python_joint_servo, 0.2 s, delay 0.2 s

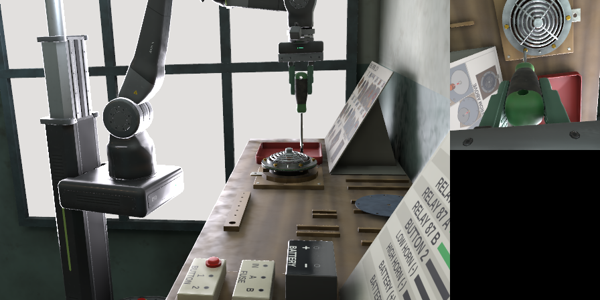R joints -9 29 69 0 82 88, 581 13 224, 1 0 -100, -98 -18 -1, 31. Torso joints 424. Base. Camera 893 -1253 378, -38 90 -23, 93 38 -4
arm.servo_j([-0.149, 0.506, 1.197, 0.001, 1.431, 1.537])
arm.gripper.move(0.031)
torso.move(0.424)
base.move(0.000, 0.000, 0.000)

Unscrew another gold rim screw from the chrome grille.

arm.servo_j([-0.148, 0.502, 1.211, -0.002, 1.425, 0.646])
arm.gripper.move(0.021)
